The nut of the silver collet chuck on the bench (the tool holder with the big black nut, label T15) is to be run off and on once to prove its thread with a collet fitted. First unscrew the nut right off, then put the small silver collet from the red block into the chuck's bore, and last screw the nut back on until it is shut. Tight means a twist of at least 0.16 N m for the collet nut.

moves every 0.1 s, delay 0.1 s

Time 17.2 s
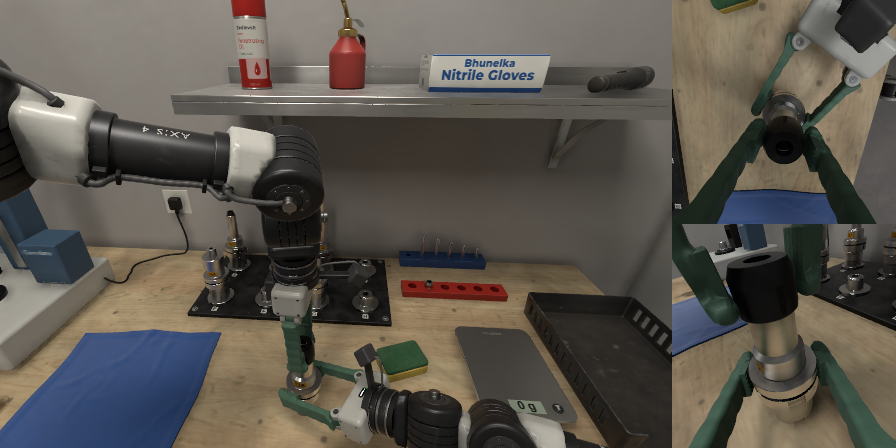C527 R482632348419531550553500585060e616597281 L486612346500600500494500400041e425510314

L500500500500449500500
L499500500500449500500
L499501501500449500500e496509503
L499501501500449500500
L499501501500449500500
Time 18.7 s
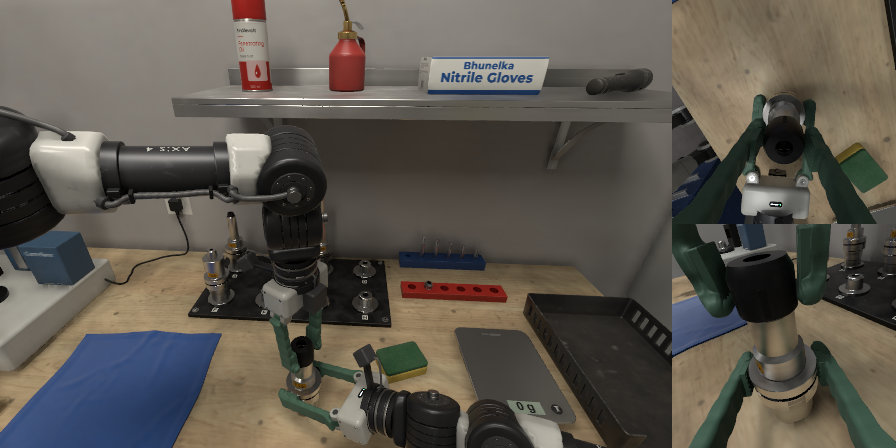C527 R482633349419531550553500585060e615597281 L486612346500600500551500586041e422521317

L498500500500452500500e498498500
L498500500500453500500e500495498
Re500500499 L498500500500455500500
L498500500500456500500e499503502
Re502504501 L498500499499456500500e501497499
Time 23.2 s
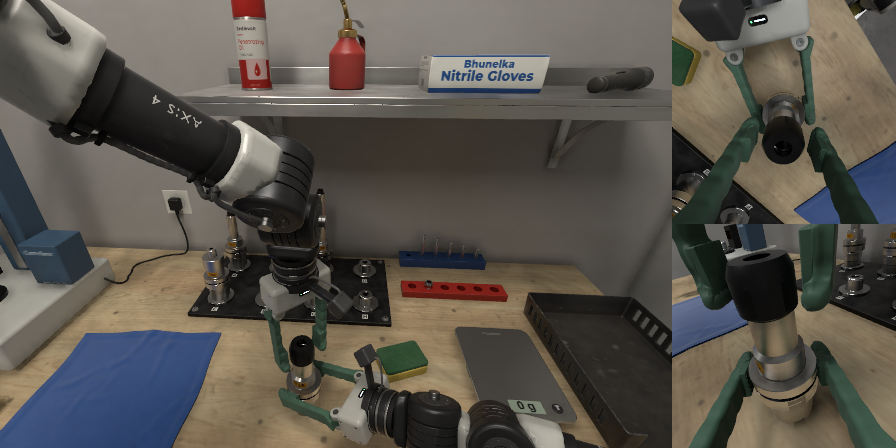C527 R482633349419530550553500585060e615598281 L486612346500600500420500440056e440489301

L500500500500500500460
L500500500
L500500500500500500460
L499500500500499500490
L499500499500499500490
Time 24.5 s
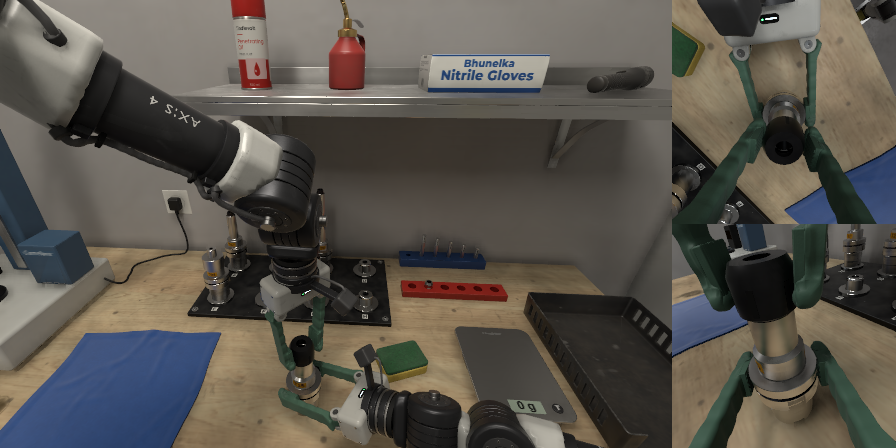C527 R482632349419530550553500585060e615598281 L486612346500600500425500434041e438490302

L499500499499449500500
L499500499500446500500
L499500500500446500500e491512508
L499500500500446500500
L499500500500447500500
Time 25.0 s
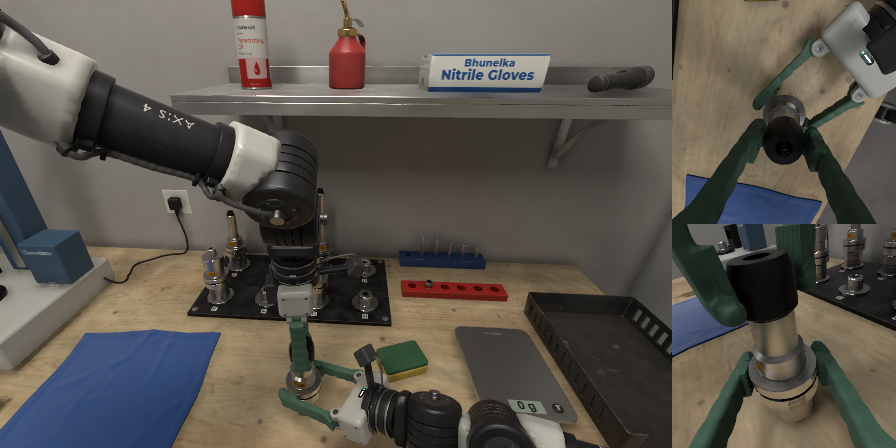C527 R482632348419530550553500585060e616598281 L486612346500600500517500401041e432496307

L499500500500447500500e491511506
L499500500500446500500
L499500500500446500500
L499499500500448500500
L499500500500449500500e494510505
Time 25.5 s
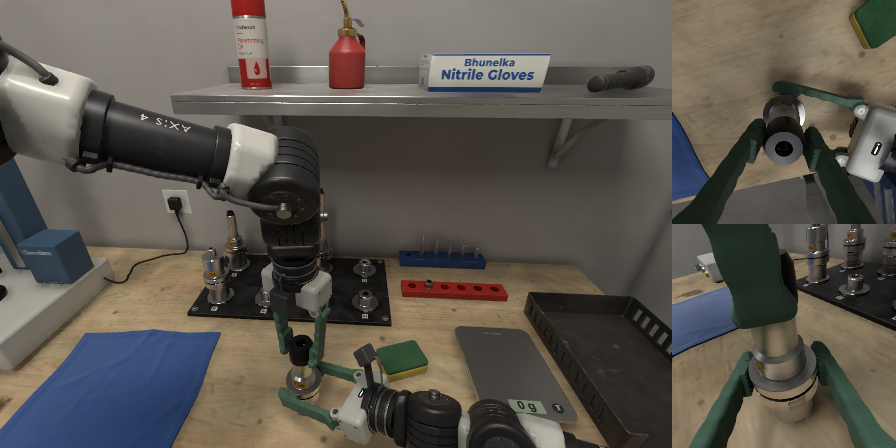C527 R482632348419530550553500585060e616597281 L486611346500600500592500460041e428503310

L499500500500449500500
L499500501500448500500
L499500501500448500500
L499500500500449500500e496511504
L499500500500449500500
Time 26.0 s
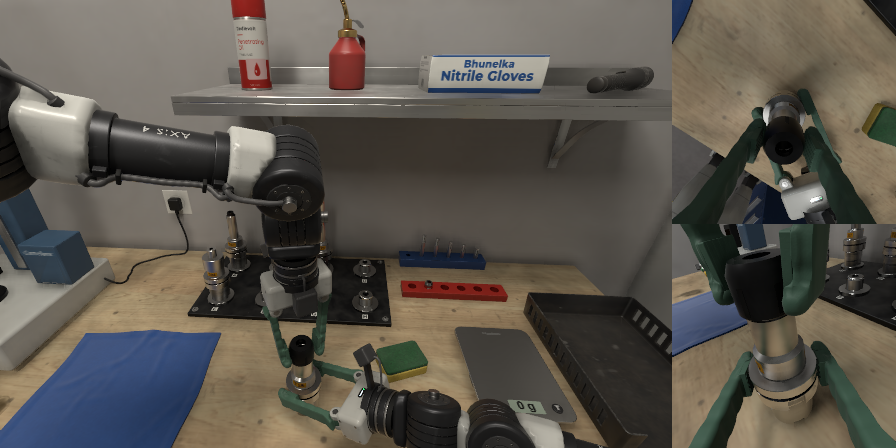C527 R482633349419531550553500585060e615598281 L486612346500600500586500551041e425510314

L499500500500449500500
L499500500500449500500e498510503
L499500500500449500500
L499500500500448500500
L499500500500448500500
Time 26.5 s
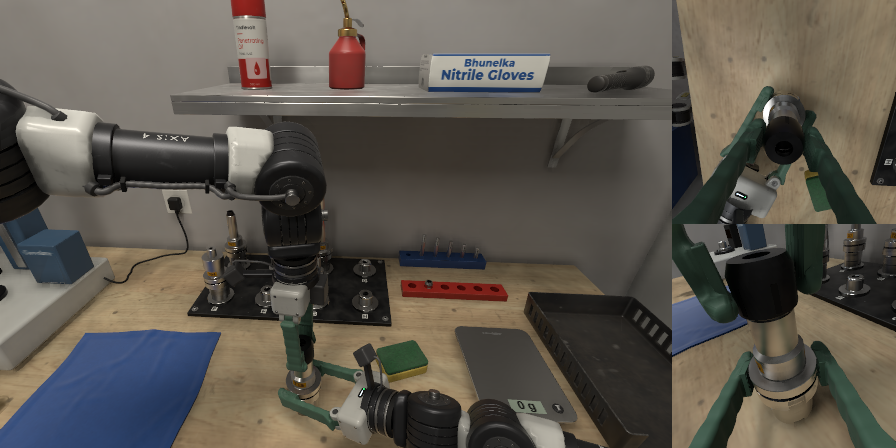C527 R482632348419531550553500585060e615597281 L486611346500600500509500600041e423515315

L499500500500449500500e497508503
L499500500500450500500
L499500500500452500500e498503501
L499500499500456500500e501491497
L499499499500463501500e504481495
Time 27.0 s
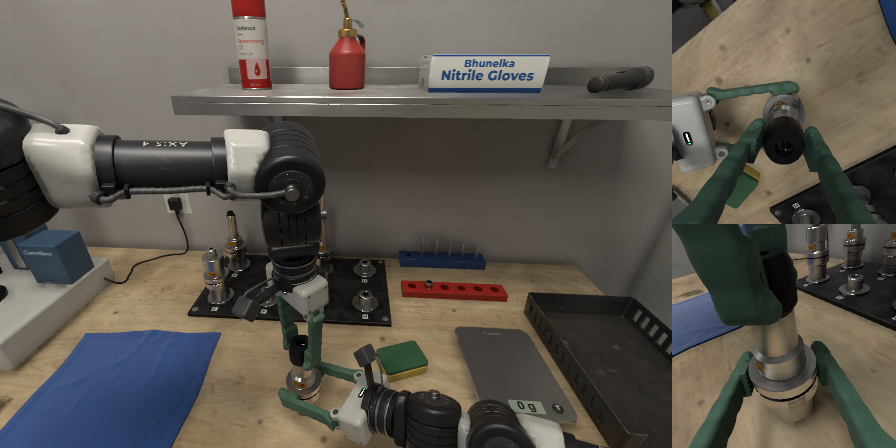C527 R482632348419531550553500585060e616597281 L486611346501600500426500567041e422519316

L499495499500479501500e504479494
L499489499500493500500e502481494
L499484499e502478492
L499479500e504474490
L500481500e505478491
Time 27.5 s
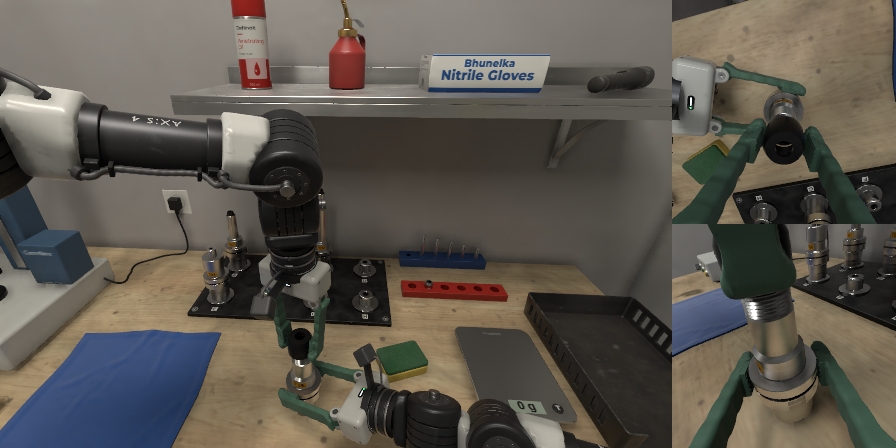C527 R482632348419531550553500585060e616597281 L486607346501600500411500545041e423510313

L502486500e504486494
L501493500e502493497
hold
hold
hold
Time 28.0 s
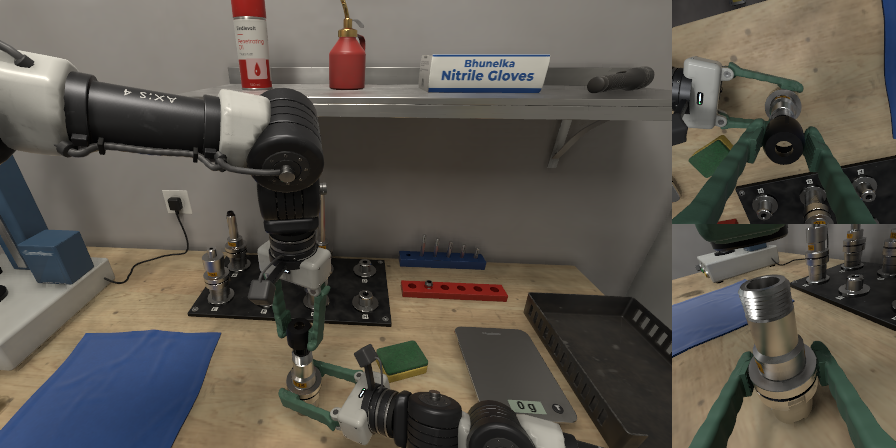C527 R482633349419530550553500585060e616598281 L486602346500600500411500546041e425503311

R500500500500500499530 L500500500
hold
hold
hold
hold
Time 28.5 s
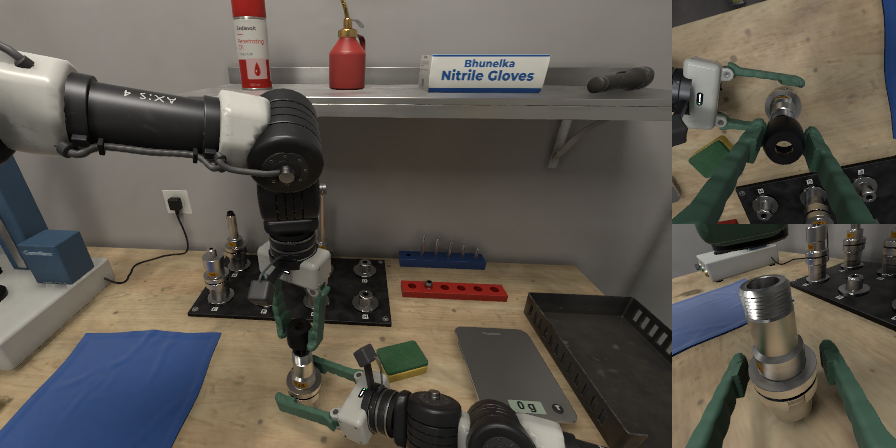C527 R482633349419531550553500585086e616598281 L486602346500600500411500546041e425504311

hold
R501500499 L499499500
R505498497 L495497499
R511496494 L488495498
R519492488 L477491497
R528489485499501500460 L467488497
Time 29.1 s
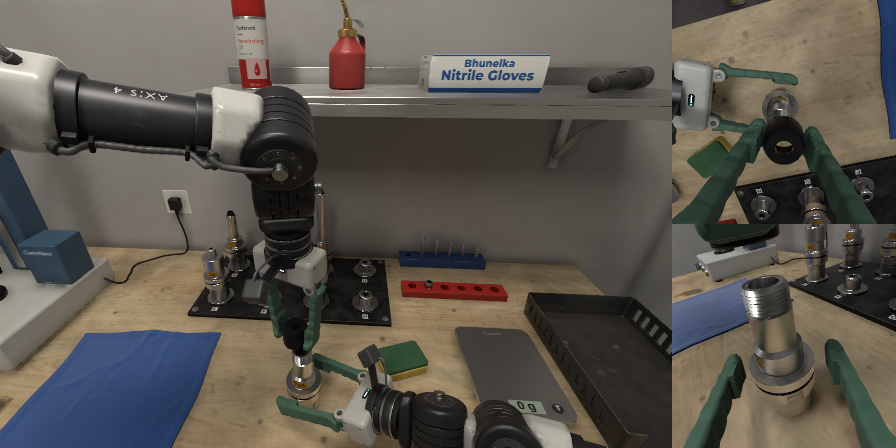C527 R484632347419531550553500585090e618597280 L483601346500600500411500546041e422503310

R539486490498503499500 L456485497e465483486
R546486500497506498500 L451484497e464477480
R546490517495509497500 L454483497e466483481
R541495532493512496500 L462486497e471492486
R538497542492514495500 L473491498e481495490
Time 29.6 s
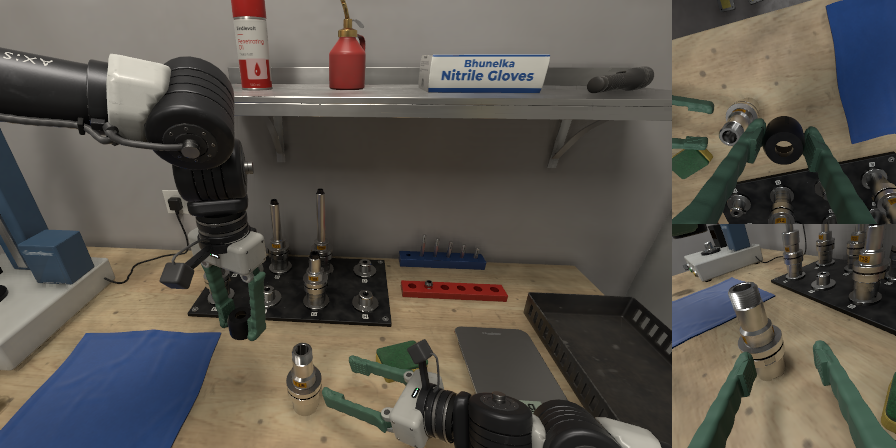C527 R505626346425536556560502580058e634589273 L461593344501600501411500546041e403495303

R537498545492514495500 L484495499
R538499545492514495500 L494498500
R538498544492514495500
R537499543492514494500e493478517
R537500543491515494500
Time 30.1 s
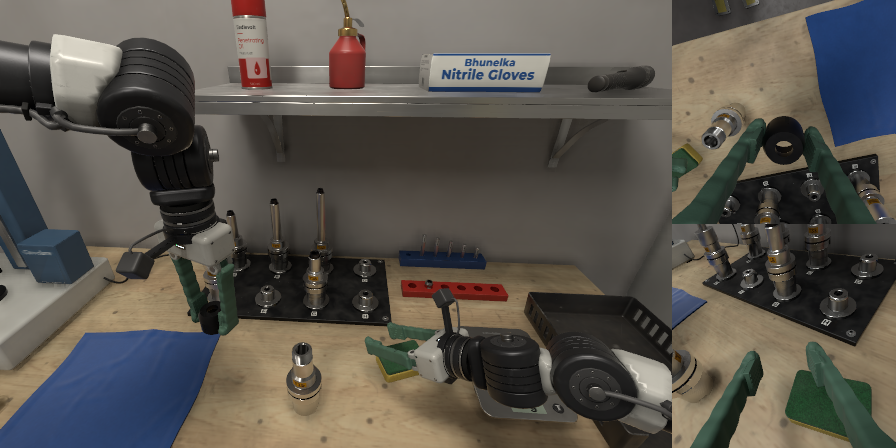C527 R525624369444550566579506562050e635579278 L454590343500600500411500546041e397494300

R537500543491515494500 L499500500
R537501543492515494500
R538498544492515494500
R537497544492514494500
R536497543492514495500
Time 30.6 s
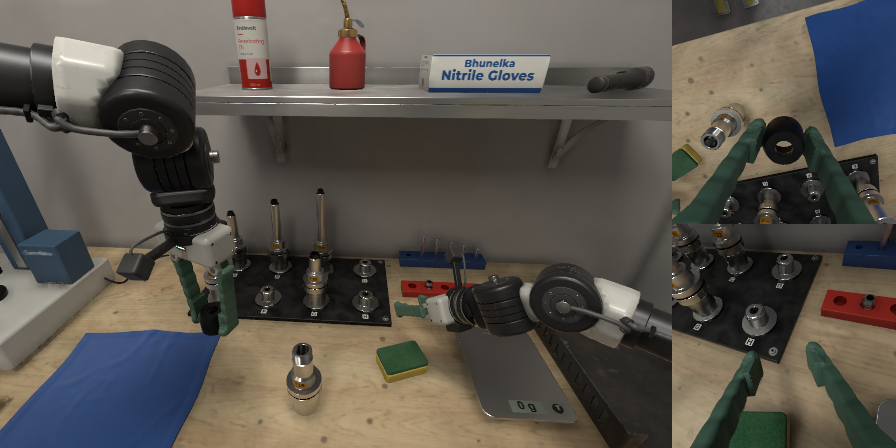C527 R543625390465563569591506540050e627570289 L454591343500600500411500546041e397494300

R534497539493514495500
R529497533494512495500
R522498527495509496500
R517499520496507497500
R513499514498505497500
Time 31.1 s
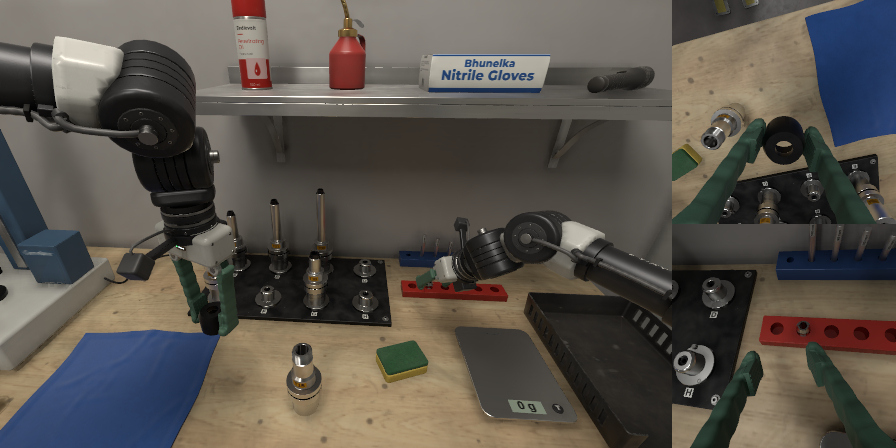C527 R562623412488575565599502516050e613561299 L454591343500600500411500546041e397494300

R507500507499503498500
hold
hold
R500500500500500500495
R500503504
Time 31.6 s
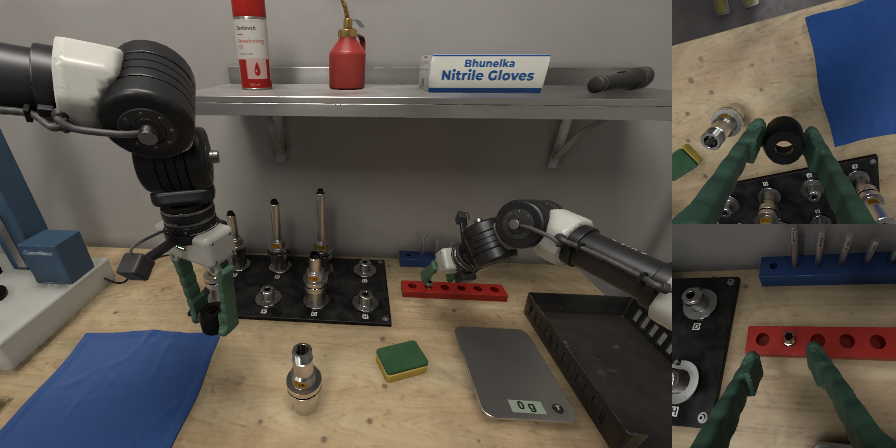C527 R565623415493577564599500512050e608559302 L454591343500600500411500546041e397494300

R500506508
R499511515500500500506
R500515520
R500518522
R500519521
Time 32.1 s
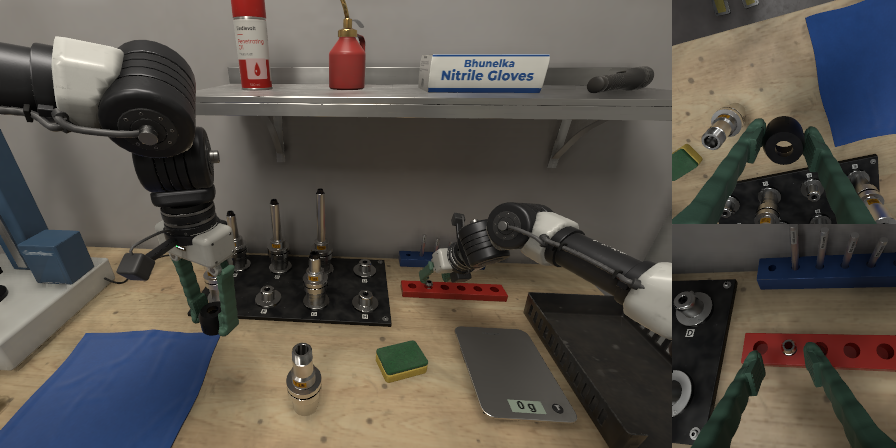C527 R565627421492577563599500512045e601560304 L454591343500600500411500546041e397494300

R500518517
R500516512
R500513508
R500509505
R500505502
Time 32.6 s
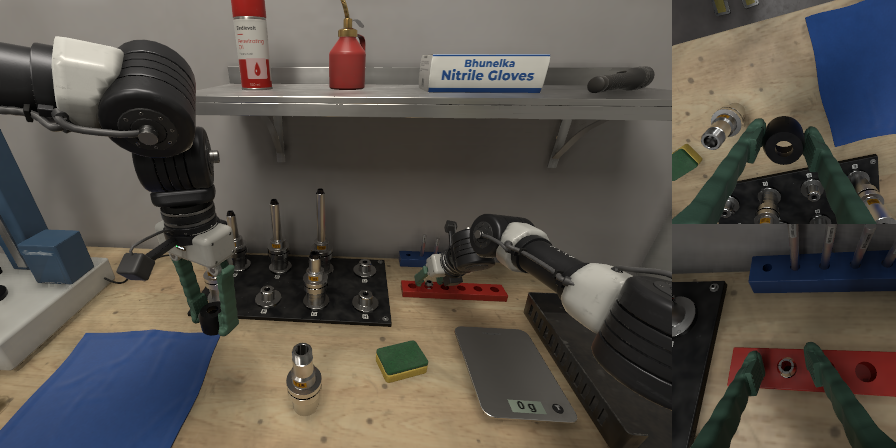C527 R565636429492577563599501512046e583561308 L454591343500600500411500546041e397494300

R500502501
hold
R500499500501500500460
R500500500501500500460
R501501500500500500460
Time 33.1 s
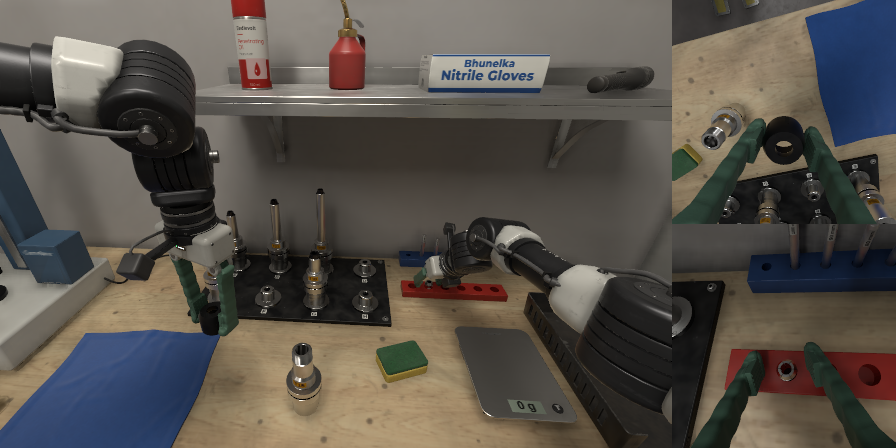C527 R565637430492577564599500512045e581562308 L454591343500600500411500546041e397494300

R500500500500500500464
hold
hold
R500499500
R500495500
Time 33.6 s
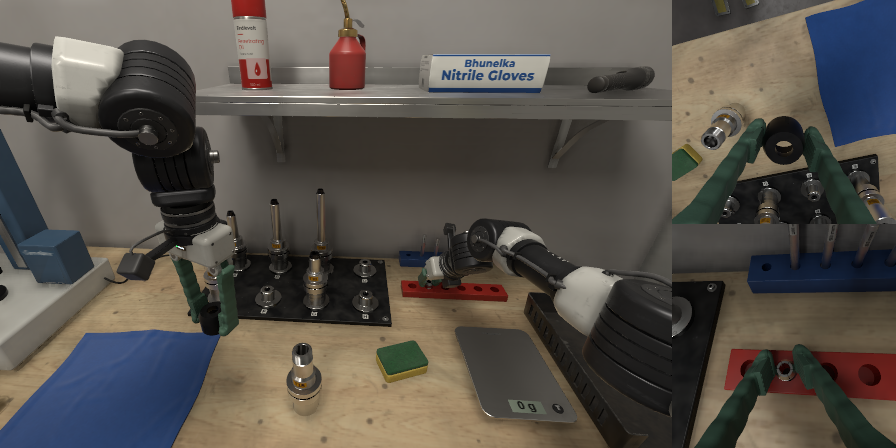C527 R565638430492576564599500512021e582562307 L454591343500600500411500546041e397494300

R500489500
R500480499
R499475499
R500478499
R500485499
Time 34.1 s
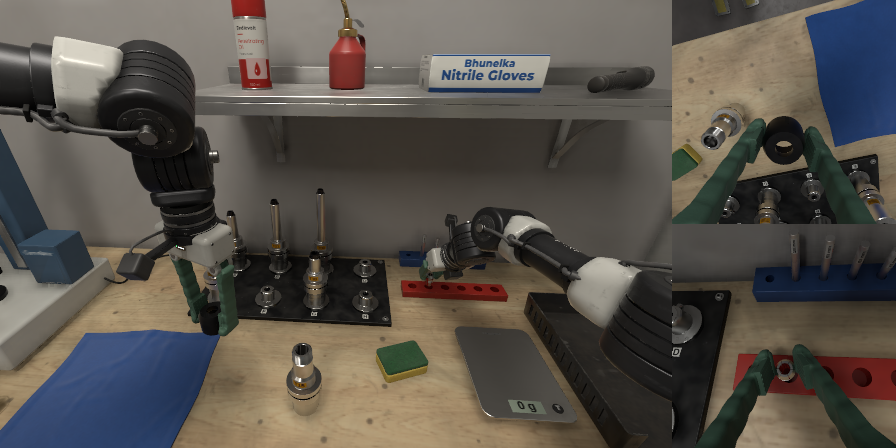C527 R565630430493576564599500512021e586559308 L454591343500600500411500546041e397494300

hold
R500498500
hold
hold
R499497497
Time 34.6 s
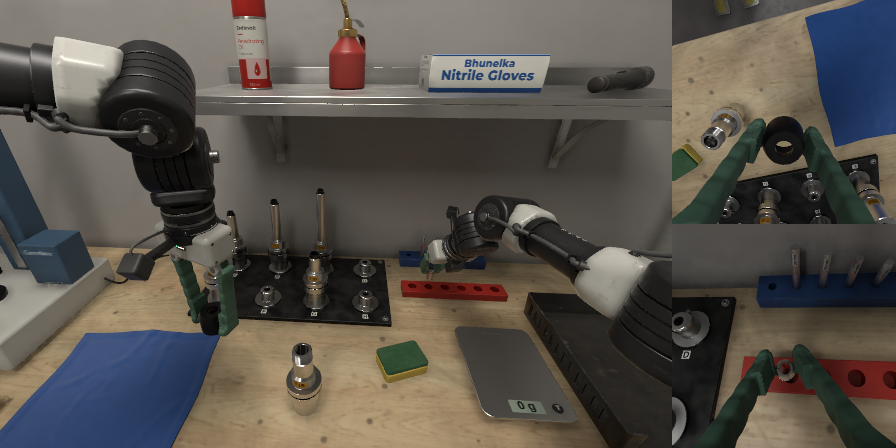C527 R565626430492576564599500512021e588557308 L454591343500600500411500546041e397494300

R496492493
R492485486
R487479479
R481474471499498500500
R474472466499497500500
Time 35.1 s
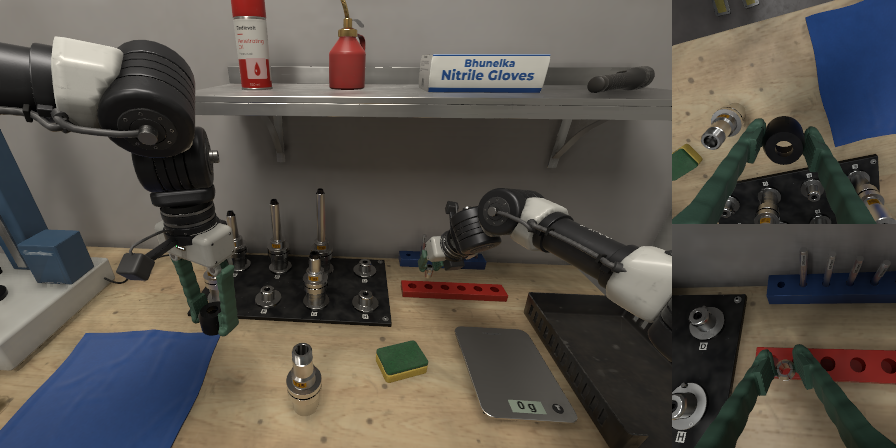C527 R561619423493576565599500512021e597556306 L454591343500600500411500546041e397494300

R468474463499496500500
R465478463499494500500
R463483463499493500500
R461486463499492500500
R459488462499492500500
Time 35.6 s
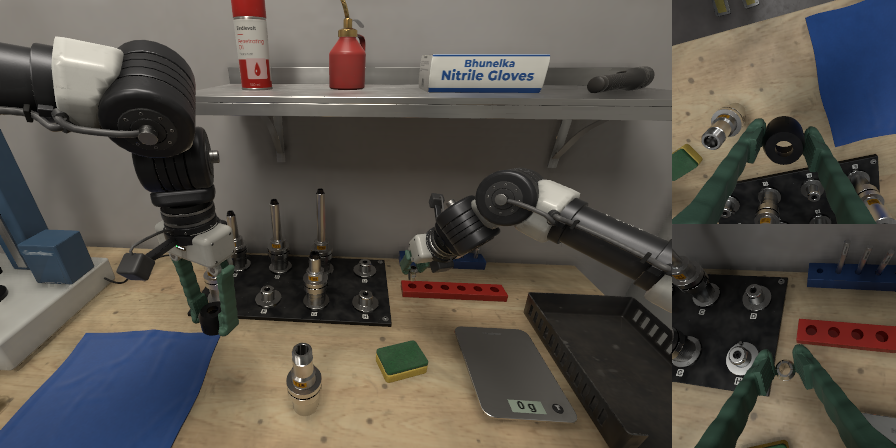C527 R543607403487576564598499521021e606554303 L454591343500600500411500546041e397494300

R457488461499492501500
R457488462499492500500
R458488463499491500500e491491504
R458487463499491500500e490477505
R457488462499491500500e489467505
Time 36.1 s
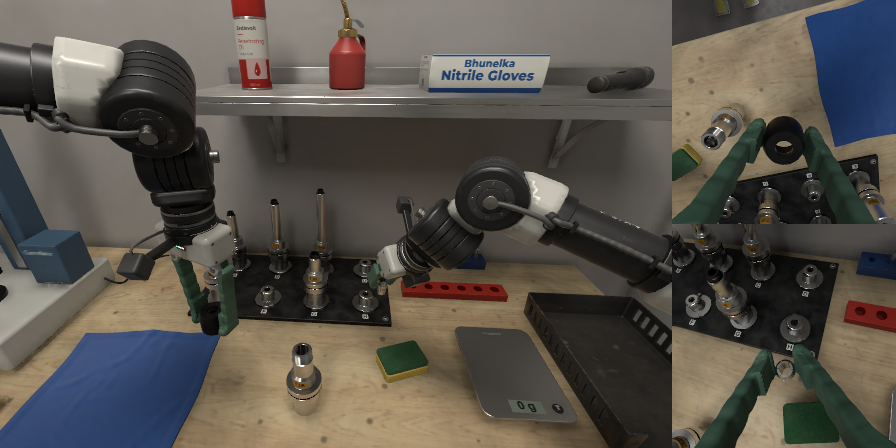C527 R522601383477576561594500535021e604552304 L454591343500600500411500546041e397494300

R458487462499492500500e485466505
R460487461499492500500e484470504
R459488461499492500500e480469503
R459490462499492500500e477472503
R464496467499493500500e477484503
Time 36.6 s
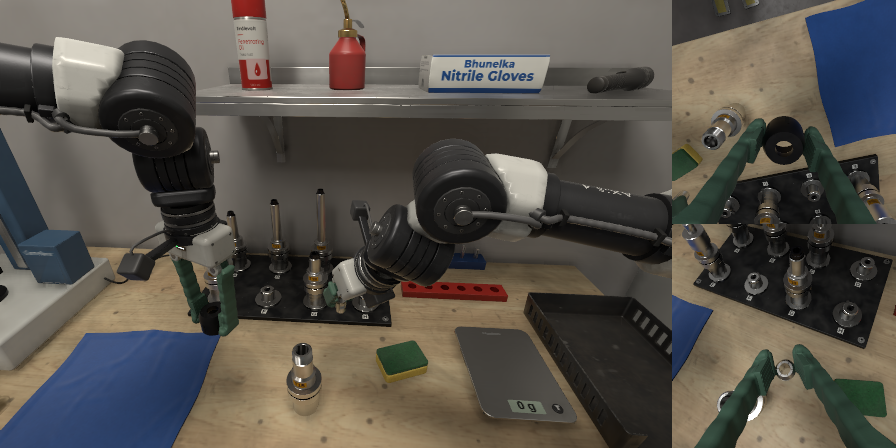C527 R499595363469576557587500548021e596536306 L454591343500600500411500546041e397494300

R470504471499495500500 L500500500
R477507478500497500500
R483512482500498500500
R488511488
R492510492
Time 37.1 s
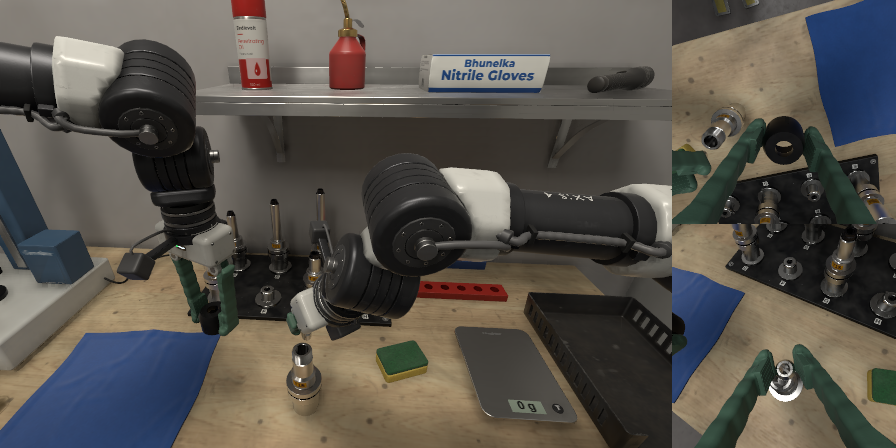C527 R486597350465576554584500554021e586533308 L454591343500600500411500546041e397494300

R497506496
hold
hold
R500504500
R500508500
R500512500
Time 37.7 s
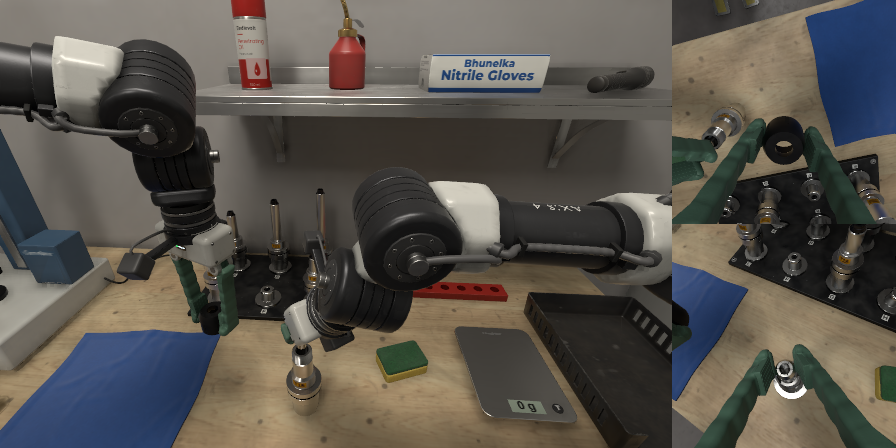C527 R485599348465576554584500555021e584535309 L454591343500600500411500546041e397494300

R501512500
R501512500
R500510500500500500524
R500506500
R500502500
